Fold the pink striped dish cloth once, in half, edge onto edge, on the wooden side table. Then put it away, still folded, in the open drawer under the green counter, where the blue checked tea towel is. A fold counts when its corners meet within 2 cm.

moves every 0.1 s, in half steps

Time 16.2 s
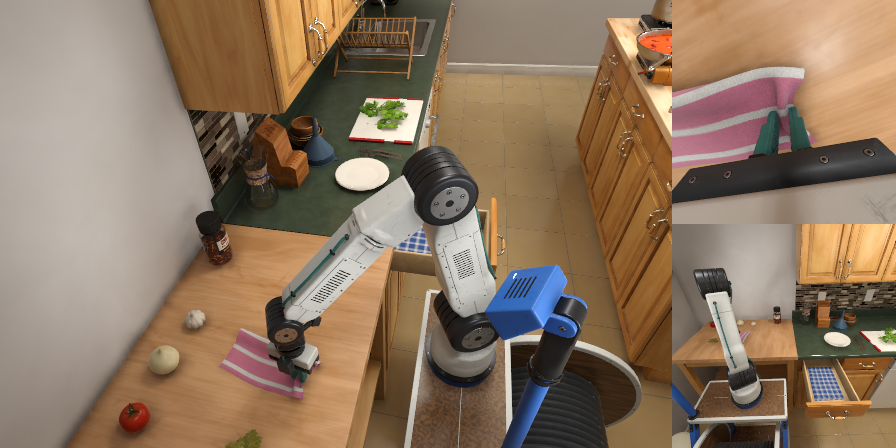C542 R457749393501600500590499457015

R495512504500500500493
R495512504502500501493
R495512504
hold
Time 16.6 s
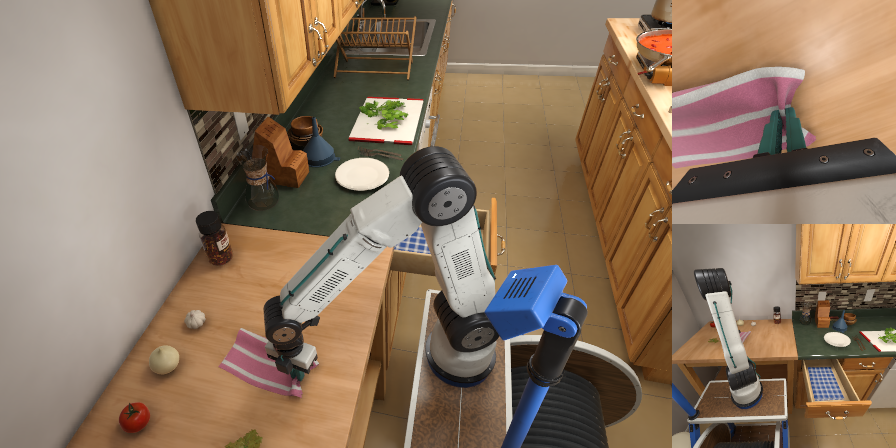C542 R457749394501600500590499457008

R498510503
R501508503
R501504503
R498496503
R495482504
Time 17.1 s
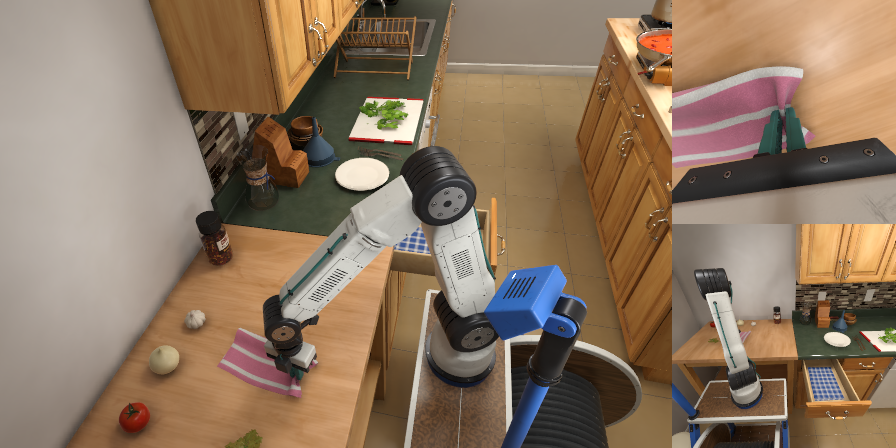C542 R456748394501600500590499457008

R495468504
R495464504
R496478502
hold
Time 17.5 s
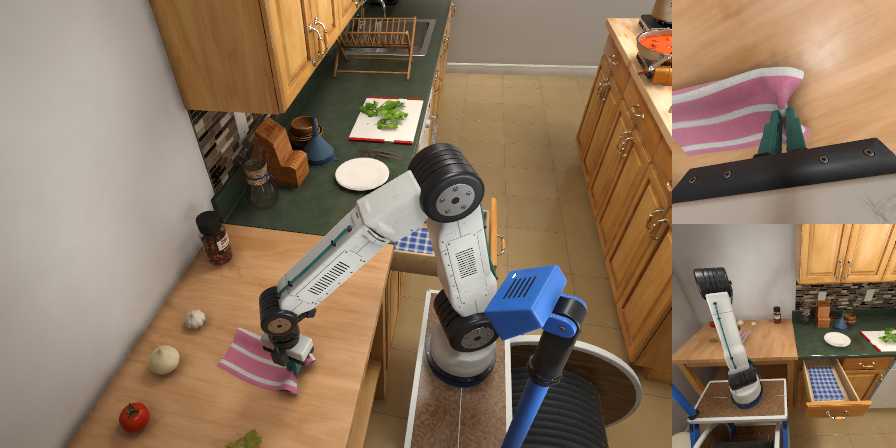C542 R455742395500600500590500457008

hold
hold
R494476501
R491450503
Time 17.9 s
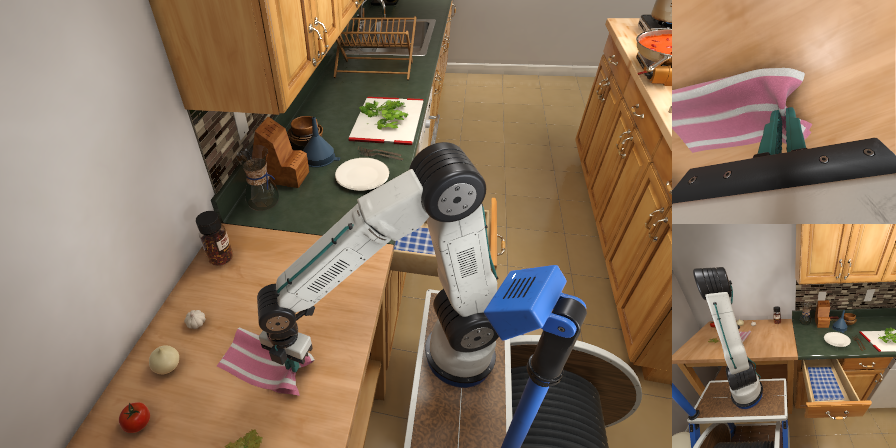C542 R454738395500600500590500457008

R489426505
R485410507
R484400509
R484398509
